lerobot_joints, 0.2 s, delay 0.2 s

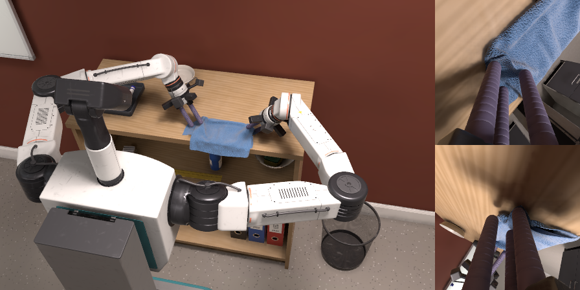R joints 69 75 105 109 87 64 38, 608 -266 406, 29 54 -79, -37 -69 -61, 24. L joints 86 27 89 87 -45 -82 -129, 597 -52 405, -19 -46 -87, -41 -77 50, 30. Torso joints 702. Camera -610 -492 1731, 63 19 -75, 23 -97 -6
{"right_j1.pos": 69.1, "right_j2.pos": 74.5, "right_j3.pos": 105.5, "right_j4.pos": 109.3, "right_j5.pos": 86.6, "right_j6.pos": 63.9, "right_j7.pos": 37.9, "right_grip.pos": 21, "left_j1.pos": 86.5, "left_j2.pos": 27.2, "left_j3.pos": 89.0, "left_j4.pos": 86.8, "left_j5.pos": -44.6, "left_j6.pos": -82.2, "left_j7.pos": -129.1, "left_grip.pos": 26, "t1.pos": 702.3}

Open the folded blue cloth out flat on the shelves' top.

{"right_j1.pos": 69.1, "right_j2.pos": 74.5, "right_j3.pos": 105.5, "right_j4.pos": 109.3, "right_j5.pos": 86.5, "right_j6.pos": 63.9, "right_j7.pos": 37.9, "right_grip.pos": 21, "left_j1.pos": 86.3, "left_j2.pos": 27.2, "left_j3.pos": 88.9, "left_j4.pos": 86.7, "left_j5.pos": -44.9, "left_j6.pos": -81.9, "left_j7.pos": -129.4, "left_grip.pos": 26, "t1.pos": 702.2}
